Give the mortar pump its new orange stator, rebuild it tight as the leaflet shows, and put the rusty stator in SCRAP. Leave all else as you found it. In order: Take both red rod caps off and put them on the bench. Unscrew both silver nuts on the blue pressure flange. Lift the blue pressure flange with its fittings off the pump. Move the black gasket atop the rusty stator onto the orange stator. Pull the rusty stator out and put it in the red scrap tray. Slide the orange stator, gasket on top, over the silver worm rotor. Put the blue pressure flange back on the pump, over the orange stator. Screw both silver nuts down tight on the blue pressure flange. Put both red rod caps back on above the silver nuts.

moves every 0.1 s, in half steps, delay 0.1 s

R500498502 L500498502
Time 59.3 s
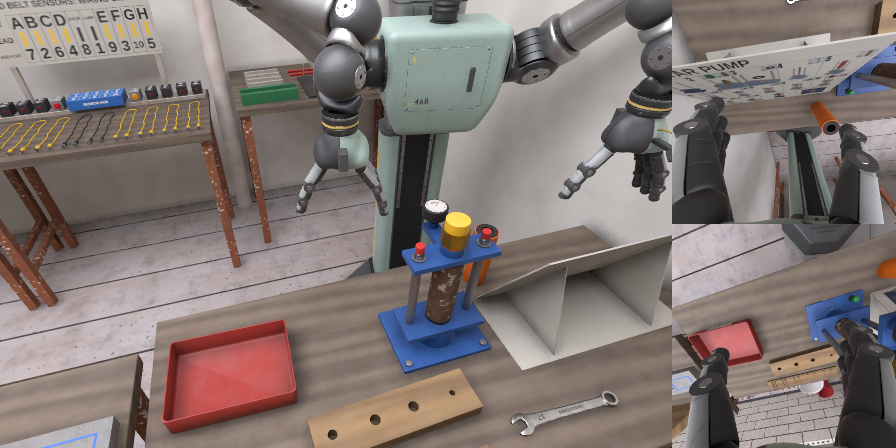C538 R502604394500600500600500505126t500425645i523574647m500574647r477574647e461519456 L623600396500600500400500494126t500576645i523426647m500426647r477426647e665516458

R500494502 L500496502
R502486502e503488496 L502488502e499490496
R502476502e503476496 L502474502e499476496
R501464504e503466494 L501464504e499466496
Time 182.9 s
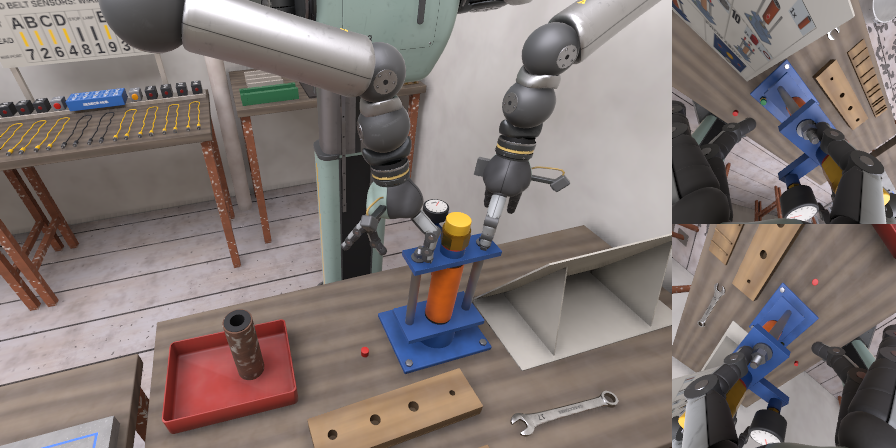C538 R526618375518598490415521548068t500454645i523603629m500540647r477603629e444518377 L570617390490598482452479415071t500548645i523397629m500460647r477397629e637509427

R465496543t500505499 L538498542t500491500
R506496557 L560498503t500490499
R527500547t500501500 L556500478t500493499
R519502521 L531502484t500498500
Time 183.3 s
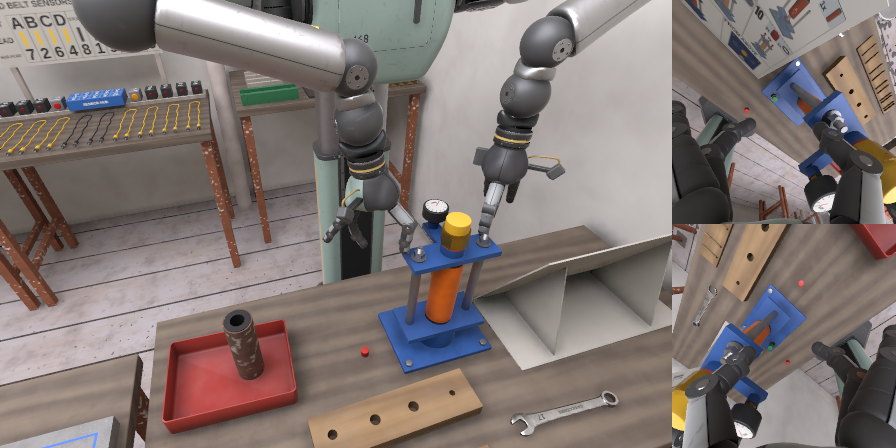C538 R521617383519598489415522548064t500458645i523603629m500540647r477603629e442518378 L575616396490598482451479415065t500542645i523397629m500460647r477397629e643510432

L507500497t500501500
R494498501
hold
hold
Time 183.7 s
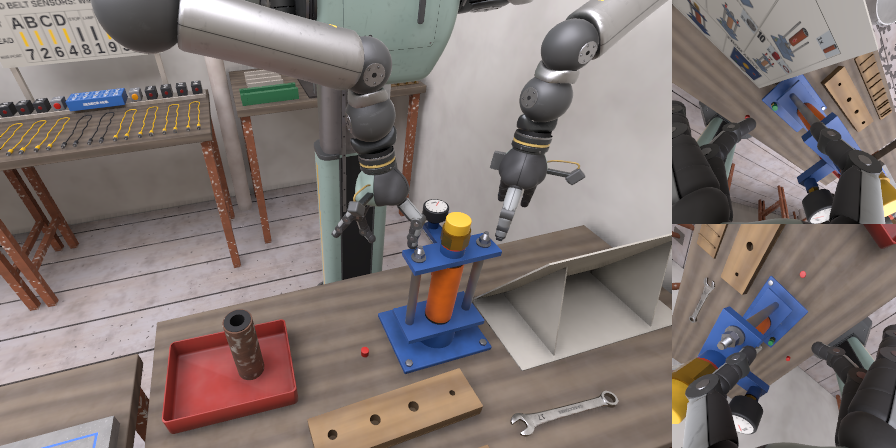C538 R524618385518598490415521548065t500458645i523603629m500540647r477603629e445518377 L580617394490598482451479415063t500541645i523397629m500460647r477397629e645510435

hold
R502498502 L500500502
hold
hold
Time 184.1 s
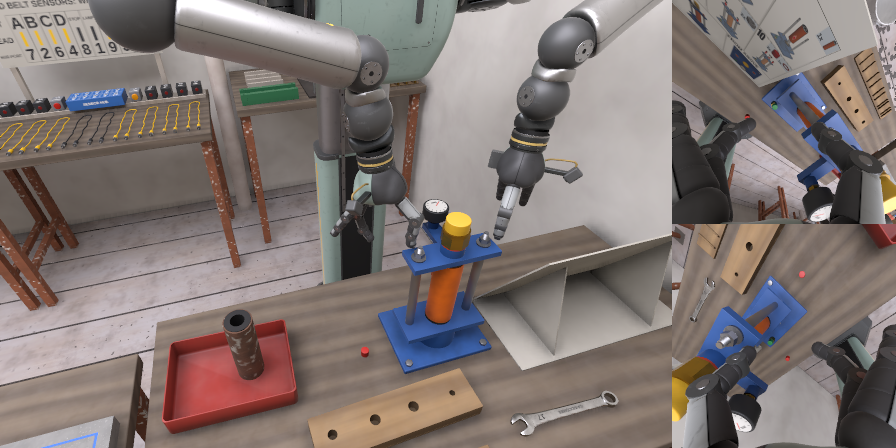C538 R524618386518598490415521548065t500458645i523603629m500540647r477603629e444518377 L579617394490598482451479415064t500541644i523397629m500460647r477397629e645510434

hold
R518500490 L484498483
R536502475 L471500467
R530502464 L462502472
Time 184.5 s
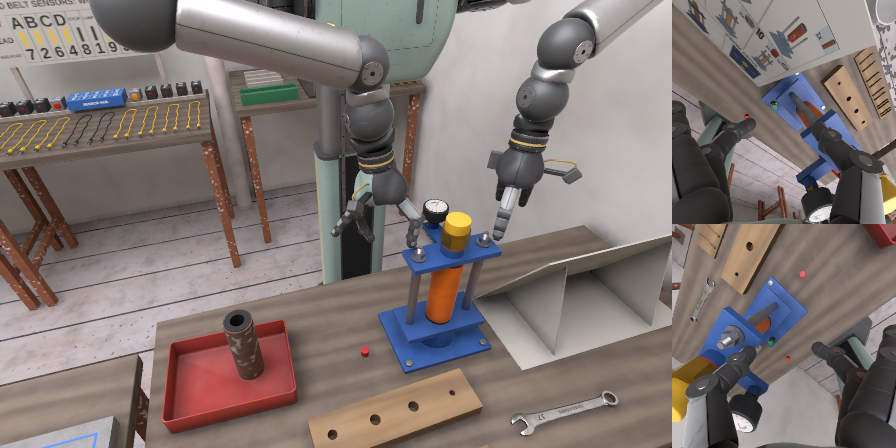C538 R525618385519598490415521548065t500458645i523603629m500540647r477603629e446518377 L578617393490598482452479415064t500541644i523397629m500460647r477397629e644510433

R508500463e502496500 L459500492t500502501e464496468
R481498465e481494505 L459500516t500506501
R459498478 L460500537t500508501
R443498504 L470500554t500508501
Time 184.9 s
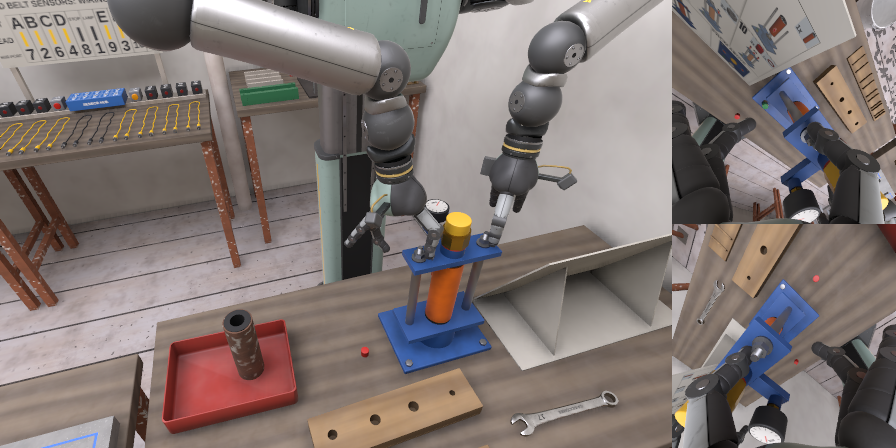C538 R530618377518598490414521547066t500456645i523603629m500540647r477603629e448518376 L575617389491598481454479414060t500537644i523397629m500460647r477397629e638509428

R443496530 L485498562t500506501
R471496556t500505500 L504496541
R510496566t500507500 L517494511
R540496540 L503496482t500496500
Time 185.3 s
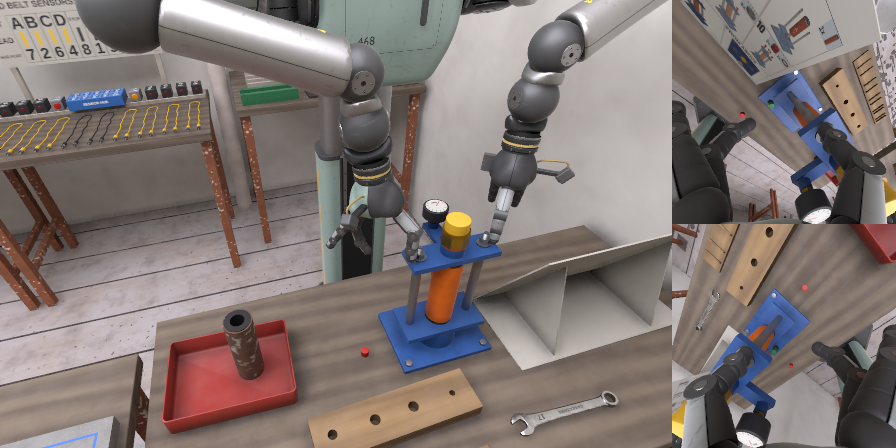C538 R521618379518598489416521549067t500456645i523603629m500540647r477603629e440518378 L577617394491598481456479413071t500548645i523397629m500460647r477397629e642510432

R548500491t500501500 L486500461t500497500
R530504460 L469504465t500498500
R507504455t500499500 L456504481t500502500
R479500465 L454502511500502500500t500506500
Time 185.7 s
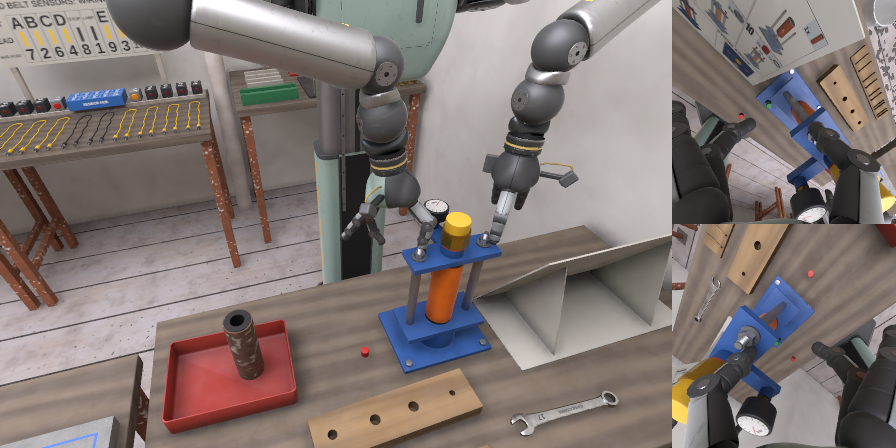C538 R529618382518598490415521548063t500459645i523603629m500540647r477603629e449519376 L575617390490598482453479414060t500537645i523397629m500460647r477397629e640510430

R457498479t500499500e464494509 L458502536t500510501e482496485
R443496506 L470500554t500512501
R443494532 L485498562t500511501
R471494556t500504499 L504496541t500506500
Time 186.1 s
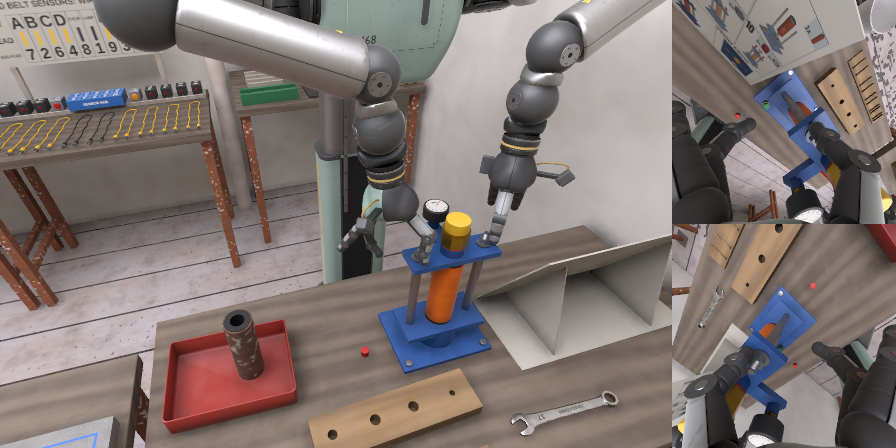C538 R525618375518598490415521548068t500454645i523603629m500540647r477603629e443518377 L575617391491598480457478413065t500542645i523397629m500460647r477397629e639509429

R508496568t500506499 L517494511
R540496540t500504500 L502494484t500496500
R546500489t500501500 L485500463t500497500
R532502460t500499500 L467504467t500497500
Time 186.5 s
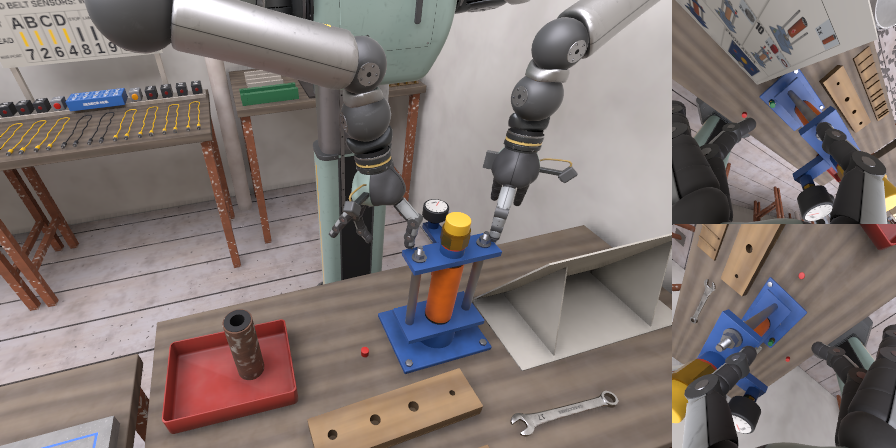C538 R524618385519598489415522548064t500459644i523603629m500540647r477603629e445518377 L577616393490598481454479414069t500546645i523397629m500460647r477397629e643510433

R507504455 L456504483
R479500465 L454500511
R456498481e464496509 L460498539
R444494512t500501501e458494512 L485496558
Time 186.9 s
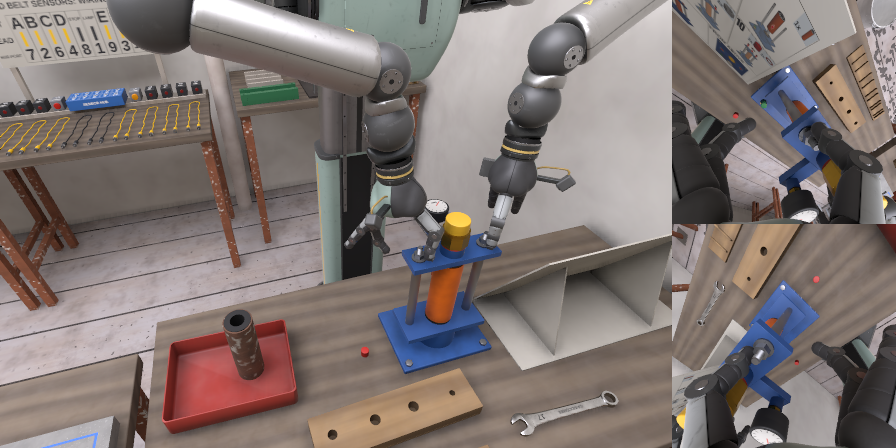C538 R529618376518598490415521548066t500456645i523603629m500540647r477603629e447519376 L573617388490598481454478414068t500545645i523397629m500460647r477397629e638510427

R450494535t500502501e460498512 L519494560t500494500
R488494553e493500503 L551498526t500492500e535498536
R529498551t500501500 L561500485t500493500
R548502517 L529502458t500497500
